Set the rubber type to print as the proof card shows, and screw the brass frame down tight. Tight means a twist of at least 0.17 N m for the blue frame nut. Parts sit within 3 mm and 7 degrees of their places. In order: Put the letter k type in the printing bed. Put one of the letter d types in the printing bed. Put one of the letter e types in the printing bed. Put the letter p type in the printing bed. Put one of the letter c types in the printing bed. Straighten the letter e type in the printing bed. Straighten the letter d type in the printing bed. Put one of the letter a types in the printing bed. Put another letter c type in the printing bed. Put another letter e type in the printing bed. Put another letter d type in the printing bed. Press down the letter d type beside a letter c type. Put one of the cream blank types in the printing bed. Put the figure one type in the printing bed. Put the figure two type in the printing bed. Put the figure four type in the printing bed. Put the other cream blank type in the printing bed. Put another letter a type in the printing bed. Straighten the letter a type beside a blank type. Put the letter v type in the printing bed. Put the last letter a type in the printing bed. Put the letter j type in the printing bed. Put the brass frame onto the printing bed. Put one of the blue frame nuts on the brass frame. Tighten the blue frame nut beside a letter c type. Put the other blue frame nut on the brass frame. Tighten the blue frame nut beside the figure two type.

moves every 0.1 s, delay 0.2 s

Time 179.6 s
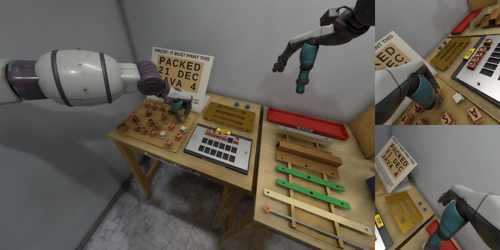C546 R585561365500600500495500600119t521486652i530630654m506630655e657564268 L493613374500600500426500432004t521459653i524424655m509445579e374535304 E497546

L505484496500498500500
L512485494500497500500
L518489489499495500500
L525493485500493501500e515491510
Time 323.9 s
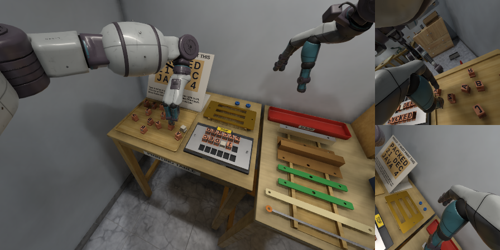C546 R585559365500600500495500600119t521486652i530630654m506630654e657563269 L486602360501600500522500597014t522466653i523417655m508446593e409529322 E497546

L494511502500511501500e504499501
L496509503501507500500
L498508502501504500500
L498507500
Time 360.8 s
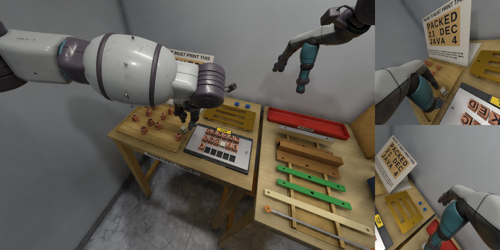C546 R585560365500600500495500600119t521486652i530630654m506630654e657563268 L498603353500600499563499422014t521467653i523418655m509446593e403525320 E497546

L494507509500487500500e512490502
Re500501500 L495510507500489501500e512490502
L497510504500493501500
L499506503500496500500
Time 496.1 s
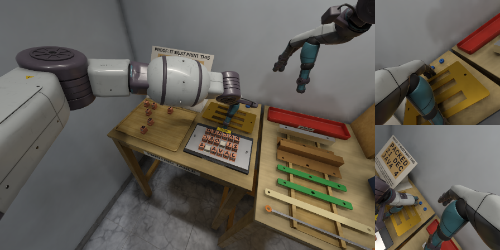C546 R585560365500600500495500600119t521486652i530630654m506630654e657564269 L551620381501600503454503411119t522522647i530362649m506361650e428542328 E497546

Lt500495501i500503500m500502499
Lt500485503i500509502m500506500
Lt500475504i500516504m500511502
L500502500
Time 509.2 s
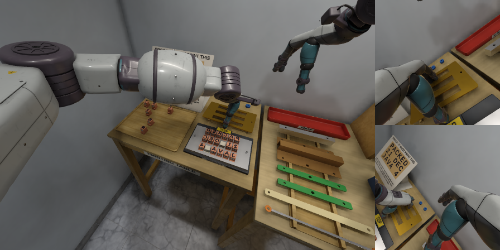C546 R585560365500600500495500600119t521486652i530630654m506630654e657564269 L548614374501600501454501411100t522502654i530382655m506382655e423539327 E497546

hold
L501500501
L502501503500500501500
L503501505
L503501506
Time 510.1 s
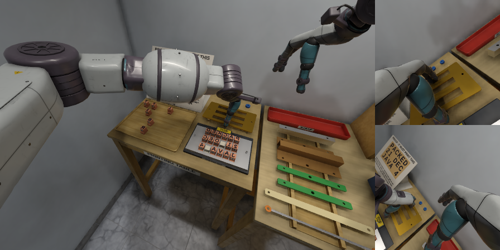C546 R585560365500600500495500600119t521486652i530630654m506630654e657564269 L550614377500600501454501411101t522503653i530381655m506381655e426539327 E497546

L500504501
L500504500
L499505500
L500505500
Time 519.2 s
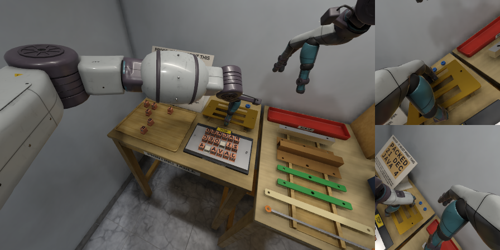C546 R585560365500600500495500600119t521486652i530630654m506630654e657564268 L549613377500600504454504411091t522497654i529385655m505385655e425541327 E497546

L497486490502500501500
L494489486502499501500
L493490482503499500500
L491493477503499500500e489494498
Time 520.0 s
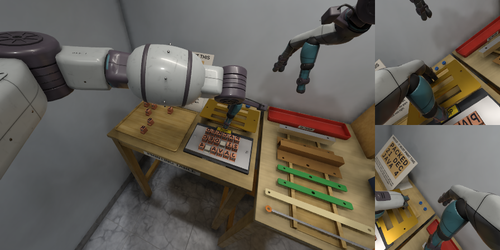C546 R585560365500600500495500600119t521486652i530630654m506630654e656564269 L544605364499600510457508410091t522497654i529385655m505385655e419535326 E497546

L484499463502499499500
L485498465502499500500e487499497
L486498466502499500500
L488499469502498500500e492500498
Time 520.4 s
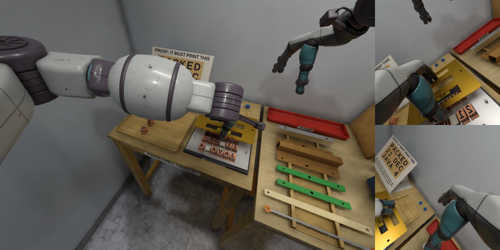C546 R585561365500600500495500600119t521486652i530630654m506630654e657564268 L538605349501599514458513410091t522497654i529386655m505385655e412536324 E497546

L490497473502499499500
L491499477502499500500e496501498
L492502482501499500500t499476499i500515500
L495503489501499500500e499501500
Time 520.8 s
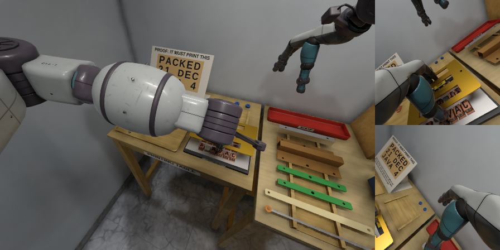C546 R585560365500600500495500600119t521486652i530630654m506630654e657564269 L533605337502599517460516410091t522497654i529386655m505385655e408536322 E497546

L497504493
L499503495501500500500
L500502497
L499502498
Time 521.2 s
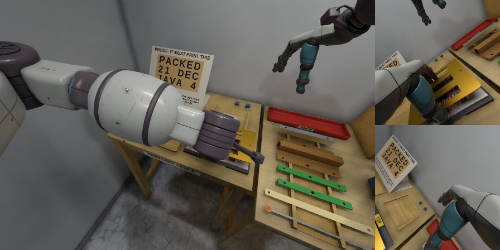C546 R585560365500600500495500600119t521486652i530630654m506630654e657564268 L531607332502598518461517410091t521497653i530386655m505385655e407538322 E497546

L500500499
L500500500
hold
hold
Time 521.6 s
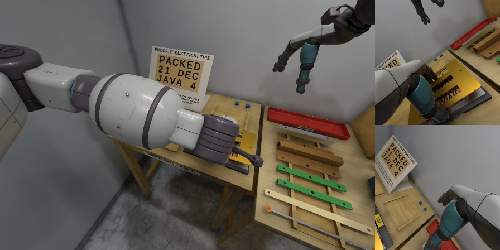C546 R585560365500600500495500600119t521486652i530630654m506630654e657564269 L531609332502598518461518410091t521497653i530386655m506385655e407539322 E497546

hold
L500498499501500501500
L500499499502500502500t501476500
L500501500502499503500
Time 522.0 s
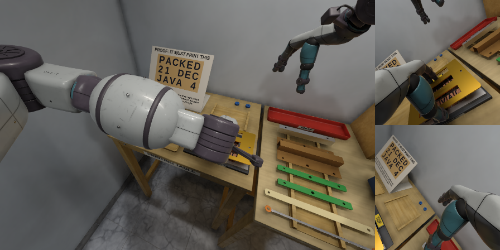C546 R585560365500600500495500600119t521486652i530630654m506630654e657564269 L531609332502598518461518410091t521497653i530386655m506385655e407539322 E497546

L501501500502499503500e509496503
L501500499
L500499499
hold
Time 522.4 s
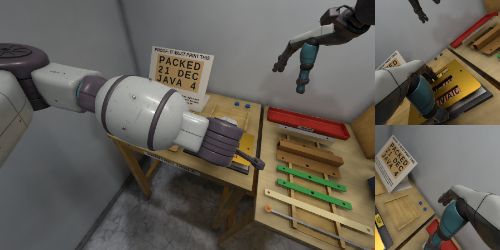C546 R585561365500600500495500600119t521486652i530630654m506630654e657564269 L531610332498598520461518410091t521497653i530386655m506385655e410539323 E497546

hold
hold
hold
L500498499
L500499499501500500500
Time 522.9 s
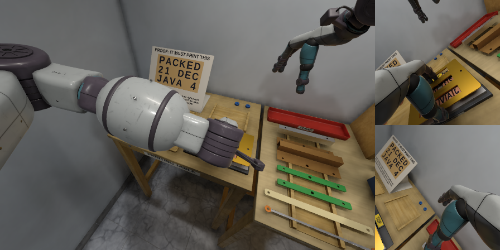C546 R585561365500600500495500600119t521486652i530630654m506630654e657564268 L530611332498598520461518410091t521497653i530386655m506385655e410539323 E497546

L500500498
L500500498502500499500
L500501498
hold
hold
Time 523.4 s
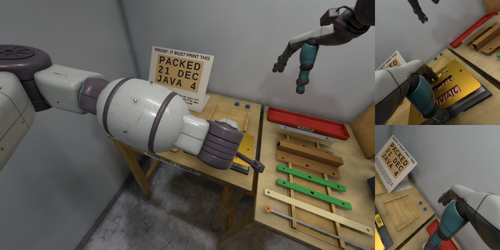C546 R585561365500600500495500600119t521486652i530630654m506630654e657564268 L531611332498598522461519410091t521497653i530386655m506385655e410540323 E497546

L500498500t502476500
hold
hold
hold
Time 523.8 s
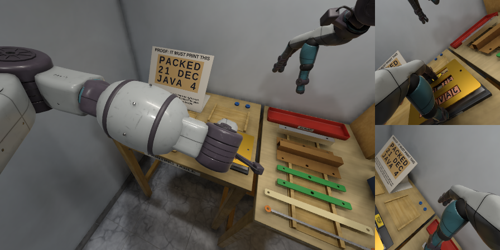C546 R585561365500600500495500600119t521486652i530630654m506630654e657564268 L531612332499597522461520410091t522497653i530386655m506385655e410541323 E497546

hold
hold
hold
L499497500500501501500
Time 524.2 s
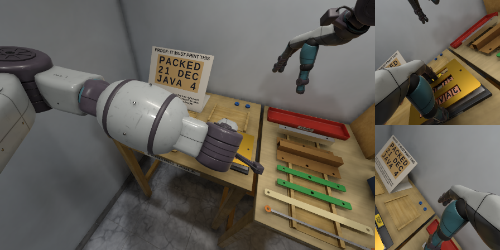C546 R585561365500600500495500600119t521486652i530630654m506630654e657564268 L531611332499597522461520410091t523497653i530386655m506386655e410541323 E497546

hold
hold
hold
hold
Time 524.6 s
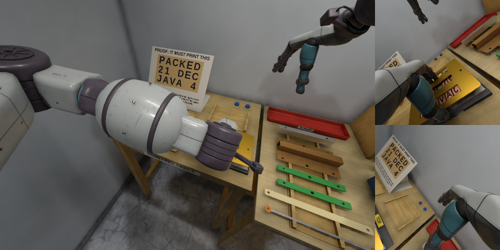C546 R585561365500600500495500600119t521486652i530630654m506630654e657564268 L530611332498598522460519410091t523497653i530386655m506386655e410540323 E497546

L500497500501500499500
hold
L500497499502500500500
Lt499476500
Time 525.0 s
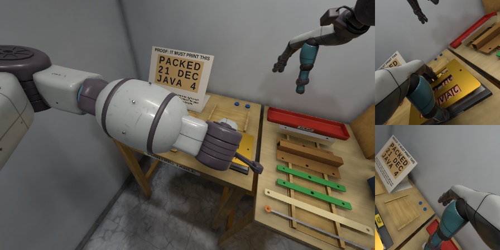C546 R585561365500600500495500600119t521486652i530630654m506630654e657564268 L530611332498597522460520410091t523497653i530386655m506386655e410540323 E497546

hold
hold
hold
L500500500500500499500t500488501i500507501m500504500
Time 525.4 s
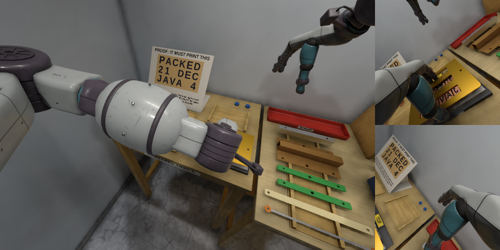C546 R585561365500600500495500600119t521486652i530630654m506630654e657564268 L530611332498597524460521411091t522497653i530386655m506386655e410540323 E497546

Lt501500500i500500501m500501500
Lt501500500i500499500m500499500
Lt500501500
Li500498499m500497500
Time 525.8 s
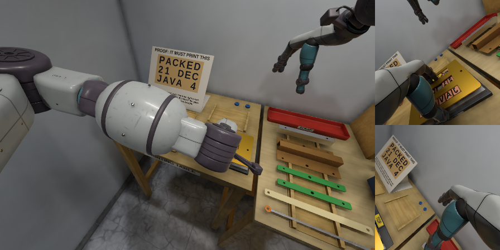C546 R585561365500600500495500600119t521486652i530630654m506630654e657564268 L530611332499597523461521411091t522498653i530387655m506387655e410541323 E497546

Lt499502500i500497500m500497500
Li500498500m500498500
hold
hold
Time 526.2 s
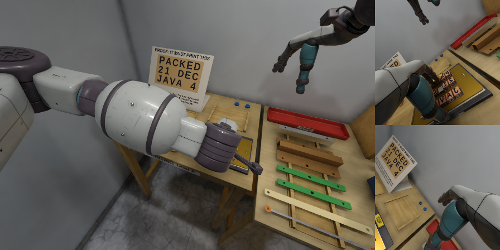C546 R585561365500600500495500600119t521486652i530630654m506630654e657564268 L530611332499597524461521411096t522500653i530384655m506384655e410541323 E497546

hold
L500498500
L500495500
L500491501499501500500i500499500
L500489502497501500500
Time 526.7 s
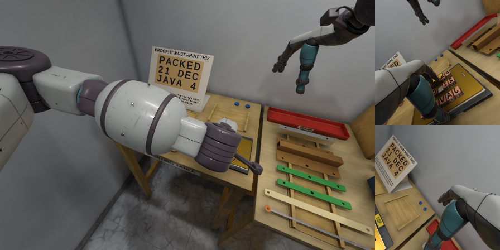C546 R585561365500600500495500600119t521486652i530630654m506630654e657564269 L530610332499597524461521411098t522501653i530383655m505383655e410541323 E497546

L501487505494501500500
L502487508492501500500e495486498
L505488511491502500500
L506490513490502500500
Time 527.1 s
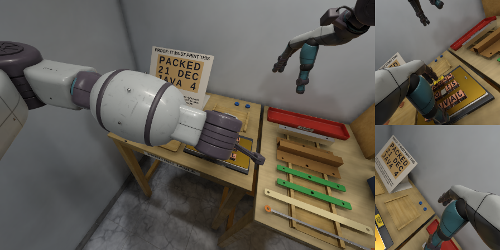C546 R585561365500600500495500600119t521486652i530630654m506630654e657564269 L531606333499598518459516410098t522501653i530382655m505383655e408538323 E497546

L506493514491502500500
L506495514492502499500
L505497511494502499500
L504498508496501499500
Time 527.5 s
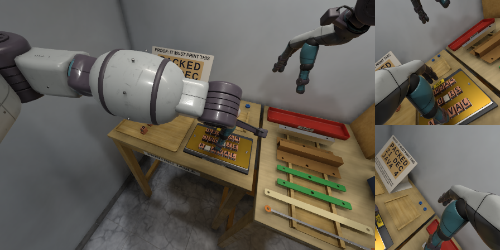C546 R585560365500600500495500600119t521486652i530630654m506630654e657564269 L533602338499600505457504410099t522501653i530382655m505383655e407533322 E497546

L502499504
L500500501499500500500
hold
hold
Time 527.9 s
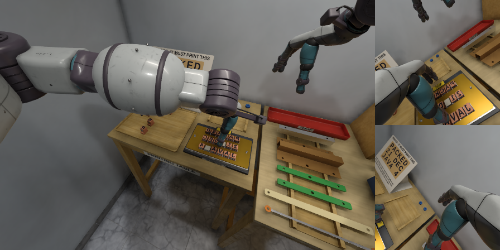C546 R585560365500600500495500600119t521486652i530630654m506630654e657564269 L535602341500600499455499411099t522501653i530382655m505383655e407534322 E497546

hold
Lt500502500i499498500m500507499
Lt499505500i496494500m500529490
Lt500509500i494491499m502554466
Lt500510499i493492498m503549448
Lm505528454
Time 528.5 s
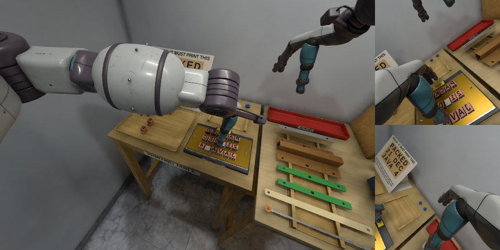C546 R585560365500600500495500600119t521486652i530630654m506630654e657564269 L535602341500600499455499411096t521504653i528379655m505395652e407534322 E497546

Li498498499m502506478
Lm500503491
Lm500501496
hold
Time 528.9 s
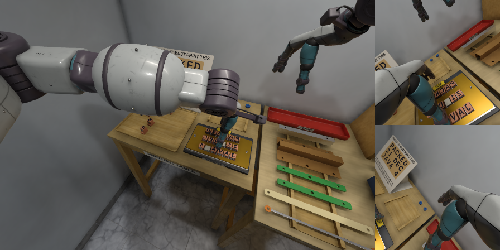C546 R585560365500600500495500600119t521486652i530630654m506630654e657564269 L535602341500600499455499411085t522513652i522371653m509445597e407534322 E497546

hold
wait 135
L502506502501500500500t500492502i500503501e502500501
L503511505501501500500t500488501i500507501
L505509511501502500500t500486501i500509501
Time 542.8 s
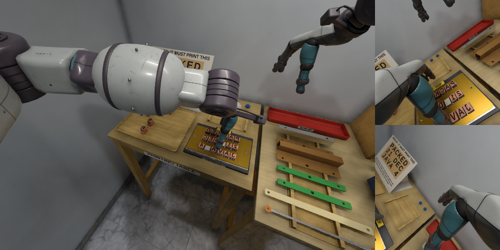C546 R585560365500600500495500600119t521486652i530630654m506630654e657564269 L535602341500600499455499411084t521514652i522372653m509446593e407534322 E497546

L508503517t500488500i500510500
L512500524500503500500t500490500i500509500
L515499529500504500500t500490500i500510500e512498504
L517499533500504499500t500490496i499510499
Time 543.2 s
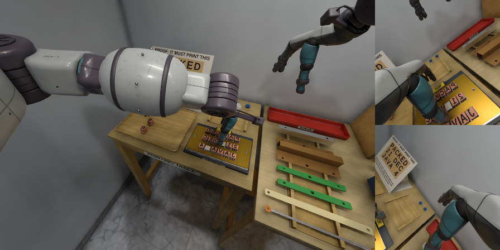C546 R585560365500600500495500600119t521486652i530630654m506630654e657564269 L537605345500600500454500411063t522498653i522383655m509446593e409535323 E497546

L517499536501504499500t501489489i500510493
L517500537501505499500t502490484i501510488e516501504
L517500537500505500500t502493485i503509484
L517501537500505500500t501493491i502508488
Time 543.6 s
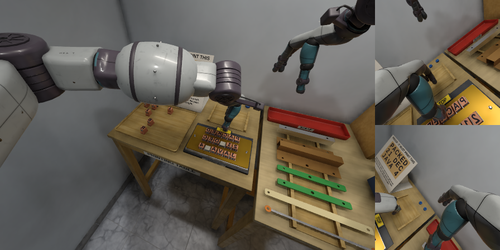C546 R585560365500600500495500600119t521486652i530630654m506630654e656564269 L544604359500600500448500414042t522484649i521398652m509446593e415535325 E497546

L517503537501505499500t500492496i502508493e520505505
L517502538501505499500t500496498i499499502m500500499
L517501538501504499500t500503499i500498499
L518504538501504499500t500501500i500501499e526507504
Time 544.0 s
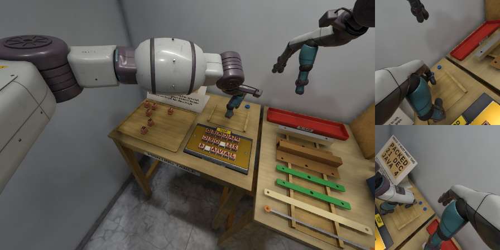C546 R585561365500600500495500600119t521486652i530630654m506630654e657564269 L551605374499600500442499419025t524473634i525410636m509446593e424536327 E497546

L519509537501505499500t500498500
L518511535501504499500t500496500i500504499m500500501
L515512532501504500500t500499500i500502499m500500501
L512512527501503500500t501498499i501503499m500500497e524510501
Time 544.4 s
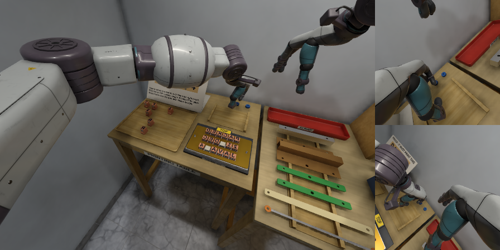C546 R585561365500600500495500600119t521486652i530630654m506630654e657564269 L559607390500600500436499423024t524473633i525410635m509446592e435539329 E497546

L510511521501502499500t500499500i500501500m499500500
L506511513501502499500i500502500m500500499
L503510508t500501501i500500501m500500502
L502508503
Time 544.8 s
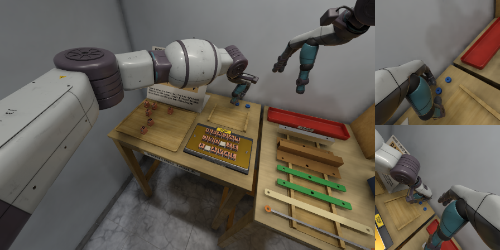C546 R585561365500600500495500600119t521486652i530630654m506630654e656564269 L564611402500600499433499426020t524470633i525413634m508446591e446543329 E497546

L501505500m500500501
hold
hold
hold
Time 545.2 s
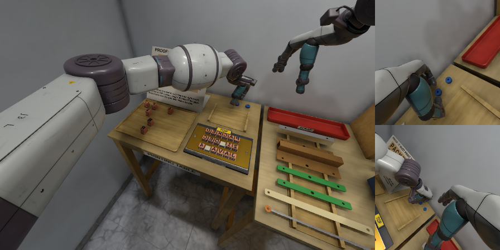C546 R585561365500600500495500600119t521486652i530630654m506630654e657564269 L565615404500600500432500427021t524471634i525413635m508446593e448546329 E497546

L500501502500501500500t500502500i500498500
L501502504500502500500
L502502505500503500500
L501503505500503500500
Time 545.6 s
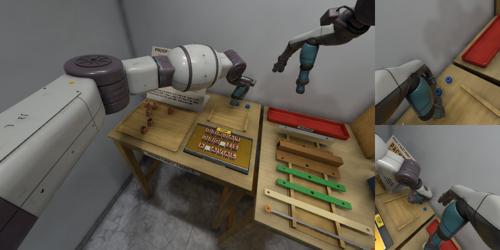C546 R585561365500600500495500600119t521486652i530630654m506630654e657564269 L565615405500600500431500428023t524472634i525412635m508446593e448547329 E497546

L501503505500503500500
L501503505500503500500
L501504504500503500500
L500505503500503500500
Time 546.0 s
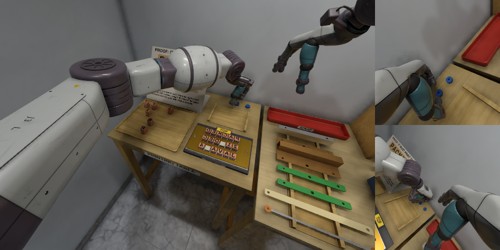C546 R585561365500600500495500600119t521486652i530630654m506630654e657564269 L566616407500600500428500430024t524473634i525412635m508446593e450548329 E497546

L500505502
L500505500
L500506499
L499506500e501500500
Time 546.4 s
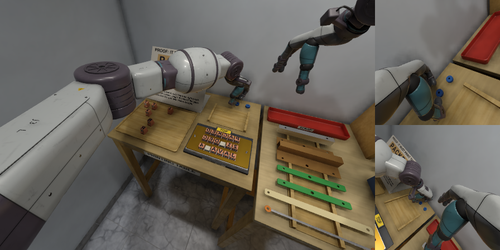C546 R585561365500600500495500600119t521486652i530630654m506630654e657564269 L566618408500600500426500433024t524473634i525412635m508446593e451550328 E497546

L500507500
L500506500
L500507500
L500505501
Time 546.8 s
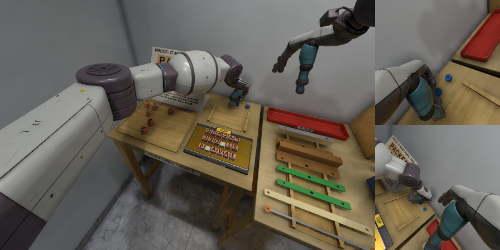C546 R585561365500600500495500600119t521486652i530630654m506630654e657564269 L566621408500600500426500433024t524473634i525412635m508446593e451551328 E497546

L500505500
L500505500
L500505501
L500504500
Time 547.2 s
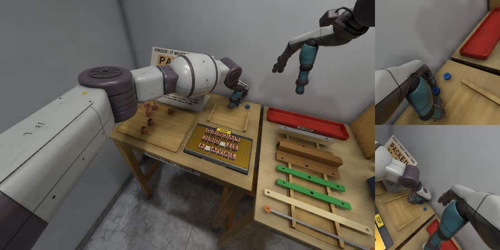C546 R585561365500600500495500600119t521486652i530630654m506630654e657564268 L566624408500600500426500433024t524473634i525412635m508446593e452553328 E497546

L500504500
L500505500i499499500
L500500500
hold
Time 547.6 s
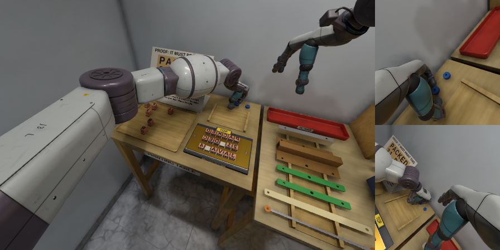C546 R585561365500600500495500600119t521486652i530630654m506630654e657564269 L566625408500600500426501433023t524473634i525412635m508446593e452554328 E497546

hold
hold
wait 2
Lt500496500i500503501
Lt500495500i501505501
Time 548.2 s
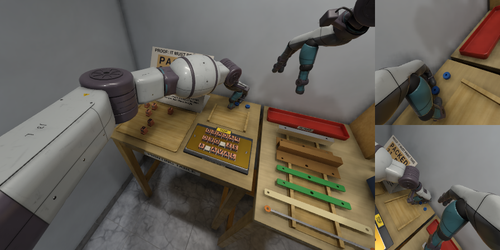C546 R585561365500600500495500600119t521486652i530630654m506630654e657564269 L566625408500600500426500433024t524473634i525411635m508446593e452554328 E497546

Li501505500
Lt500497500i501505500
Li500505500
Lt500498500i500505500
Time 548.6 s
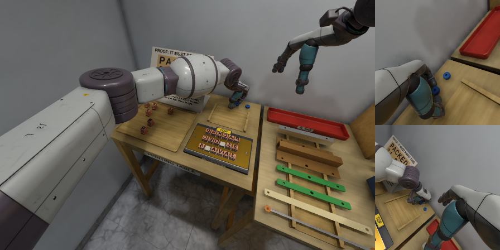C546 R585561365500600500495500600119t521486652i530630654m506630654e657564269 L566625408500600500426500433017t524468634i526416635m508446593e452554328 E497546

Lt500498500i501505500
Lt500497500i501505500
Lt500497499i501505500
Lt500500499i500501499
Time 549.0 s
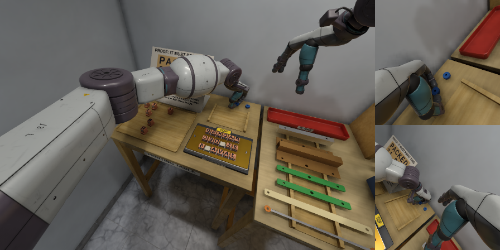C546 R585561365500600500495500600119t521486652i530630654m506630654e657564269 L566625408500600500426500433011t524465634i526422635m508446593e452554328 E497546

Lt500499498i500502498m500500497
L500501500t500498499m500501496
L500501500t500496499i500503499m500500496
L500501500m500500496
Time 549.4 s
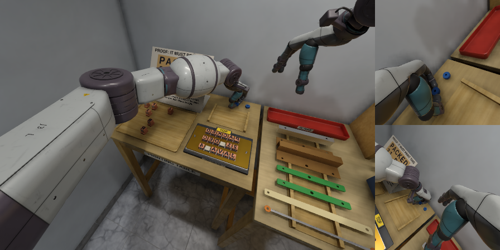C546 R585561365500600500495500600119t521486652i530630654m506630654e657564268 L566625408500600500426500433010t524465633i527424634m508446591e452554328 E497546

L500501500m500500496
L500502500m500500496
Lm500500496
hold
